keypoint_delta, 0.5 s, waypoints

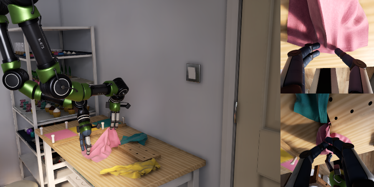R -157 482 1410, -11 99 -4, 32 0 -95, 0, tips 0 -5 146, 12 4 147, -12 4 147. L -290 575 1327, -2 100 3, 45 3 -89, 38, tips 0 28 146, 12 -27 147, -12 -27 147. Base. Camera 1383, -1 21 98, 100 3 0

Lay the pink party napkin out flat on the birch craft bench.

R500500500t500534476i500474484m500474485 L500512501503499494498500502t500500500i500500500m500500500 B500500500
